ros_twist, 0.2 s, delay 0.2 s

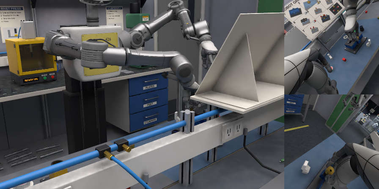R 636 145 85, 0 -2 -100, -19 98 -2, 17, tips 16 34 135, 27 67 137, 7 67 135, -11 44 68. L 501 418 213, 0 0 -100, -94 34 0, 12, tips 16 -31 122, 18 -71 123, 7 -47 80, -11 -43 71. Camera 1451 -762 501, -76 59 -27, 62 79 -2

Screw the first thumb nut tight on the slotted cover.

right_twist: {linear: {x: -0.006, y: -0.002, z: -0.001}, angular: {x: -0.02, y: 0.03, z: -1.23}}
right_gripper: {position: 0.002}
right_thumb: {thumb_x: 0.000, thumb_y: 0.010, thumb_z: -0.007}
right_index: {index_x: 0.000, index_y: 0.000, index_z: 0.000}
right_middle: {middle_x: 0.000, middle_y: 0.000, middle_z: 0.000}
right_ring: {ring_x: 0.000, ring_y: 0.005, ring_z: -0.010}
left_twist: {linear: {x: 0.001, y: 0.001, z: -0.001}, angular: {x: 0.00, y: 0.00, z: 0.00}}
left_gripper: {position: 0.012}
left_thumb: {thumb_x: 0.000, thumb_y: 0.000, thumb_z: 0.000}
left_index: {index_x: 0.000, index_y: 0.000, index_z: 0.000}
left_middle: {middle_x: 0.000, middle_y: 0.000, middle_z: 0.000}
left_ring: {ring_x: 0.000, ring_y: 0.000, ring_z: 0.000}
